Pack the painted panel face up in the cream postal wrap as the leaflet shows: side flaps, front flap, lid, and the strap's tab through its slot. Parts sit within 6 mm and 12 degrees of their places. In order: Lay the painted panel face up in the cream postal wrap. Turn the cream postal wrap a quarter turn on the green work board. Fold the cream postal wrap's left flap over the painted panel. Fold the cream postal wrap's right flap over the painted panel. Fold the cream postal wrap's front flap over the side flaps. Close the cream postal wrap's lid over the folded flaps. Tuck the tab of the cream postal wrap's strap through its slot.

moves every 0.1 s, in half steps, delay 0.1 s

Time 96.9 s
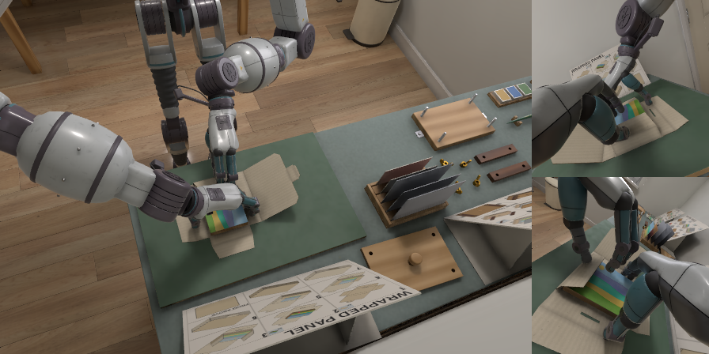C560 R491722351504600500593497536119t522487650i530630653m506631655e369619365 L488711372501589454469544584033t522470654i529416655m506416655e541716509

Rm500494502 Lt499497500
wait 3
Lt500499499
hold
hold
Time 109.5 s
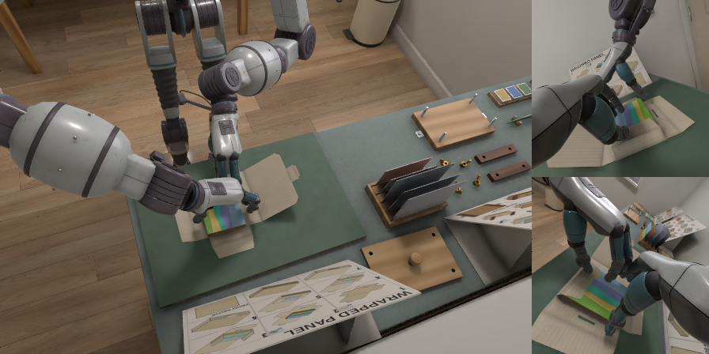C560 R491710351500600500594500533111t522493654i530626655m506623655e369608364 L490713370501589453468544584033t521469653i529416655m505416655e541715509

R496440482500532513500t500497499m500495500e507420497
R488462461501550520500m500496500e520408495 Lt499502500m500501500
R485474450500560524500m500496500
R482482449500562524500m500495500e534432497 Lt500501500
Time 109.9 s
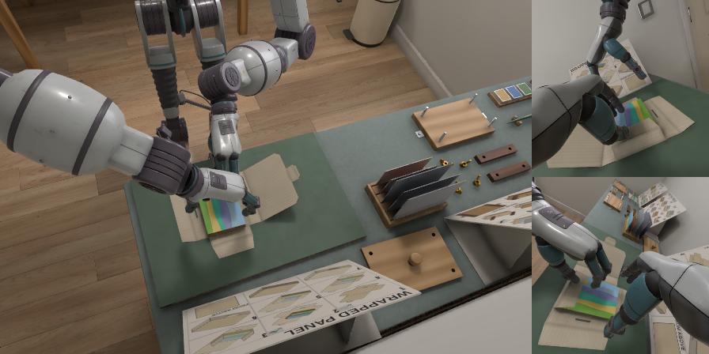C560 R488700344487599502599513502111t522490653i530626655m506618655e372590363 L490713370501589454468544584032t521468653i529416655m505416655e541716509

R483480450502564523500e520464499
R478490455506568522500m500495500e511490499
R475502466509568518500m500495500e508496498
R475504474511568513500m500495500e504490500 Lt499501501
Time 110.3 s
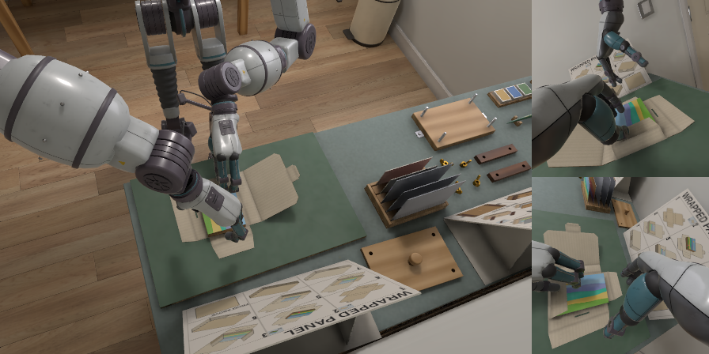C560 R483696336476596516586528457109t522490653i530626655m506612655e375585363 L490713370501589454468544584032t521469653i529416655m505416655e541715509

R475510481513566509500m500495500e500496500
R474512483514566507500m500495500e489516501
R473514484514566507500m500495500e483526501 L501504497510500502500
R470514483514566507500m500495500e489516501 L502506495523500507500
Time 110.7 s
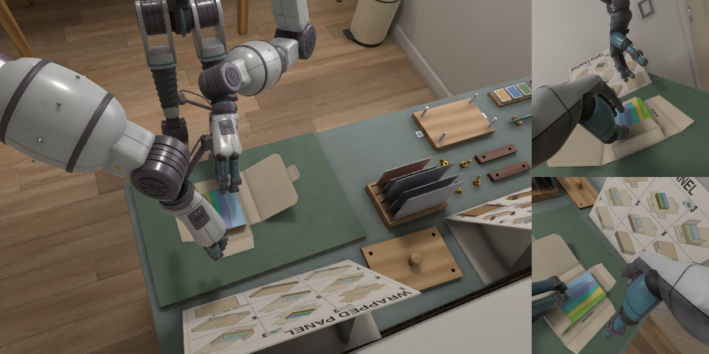C560 R478698333484592536554538425105t522490653i530626655m506606655e373587363 L490713370500590456468542585030t522467653i529416655m505417655e541715508

R470512483514564507500m500495500 L502506490533498509500t499503500
R471512485515564508500m500495500 L502508490536498511500e489498434
R472514487514566507500m500495500 L502508490538500511500
R472516491514568507500m500495499 L503508492537500509500t500504501
